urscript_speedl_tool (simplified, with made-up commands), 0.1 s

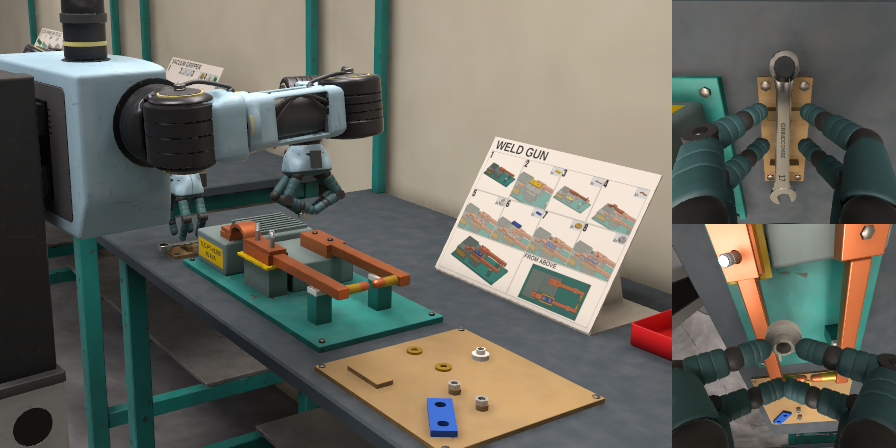R -42 452 1619, 7 98 -16, 91 0 42, 16, tips 19 -16 109, 19 16 109, -19 5 108, -19 -6 108. L -320 570 1946, 0 100 0, -54 0 84, 27, tips 19 22 131, 19 -22 131, -19 -22 131, -19 22 131. Base. Camera 611, 0 27 96, 100 -1 0

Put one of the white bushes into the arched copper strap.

right: speedl(in_tool([0.223, -0.088, -0.023, -0.05, 0.00, -0.31]), a=5)
right: rq_move(251)
right: set_thumb([0.000, 0.000, 0.000])
right: set_index([0.000, 0.000, 0.000])
right: set_middle([0.000, 0.000, 0.000])
right: set_ring([0.000, 0.000, 0.000])
left: speedl(in_tool([0.000, 0.000, 0.000, 0.00, 0.00, 0.00]), a=5)
left: rq_move(192)
left: set_thumb([0.000, 0.000, 0.000])
left: set_index([0.000, 0.000, 0.000])
left: set_middle([0.000, 0.000, 0.000])
left: set_ring([0.000, 0.000, 0.000])
set_base([0.000, 0.000, 0.00])
